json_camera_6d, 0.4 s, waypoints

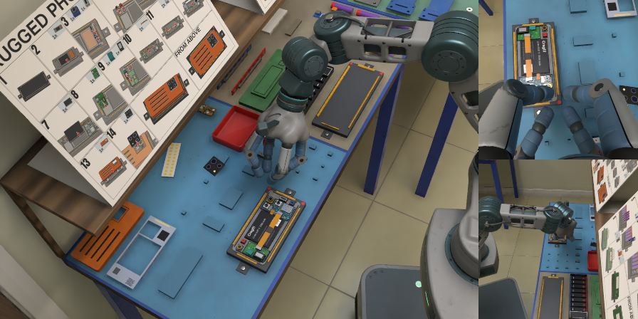R 66 26 1188, -23 85 48, -19 -52 83, 24, tips 0 -22 157, 22 0 156, 0 21 156, -23 0 156. Base. Camera 1061, -8 -58 -81
{"arm": {"position": [0.066, 0.026, 1.188], "rotation": [-0.955, -0.101, -0.280, -0.188, -0.524, 0.831], "gripper": 0.024, "thumb": [0.000, -0.022, 0.157], "index": [0.022, 0.000, 0.156], "middle": [0.000, 0.021, 0.156], "ring": [-0.023, 0.000, 0.156]}, "base": [0.000, 0.000, 0.000]}

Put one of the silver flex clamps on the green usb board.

{"arm": {"position": [0.081, -0.073, 1.280], "rotation": [-0.960, -0.180, -0.215, -0.085, -0.544, 0.835], "gripper": 0.027, "thumb": [0.000, -0.023, 0.158], "index": [0.023, 0.000, 0.157], "middle": [0.000, 0.023, 0.158], "ring": [-0.023, 0.000, 0.157]}, "base": [0.000, 0.000, 0.000]}
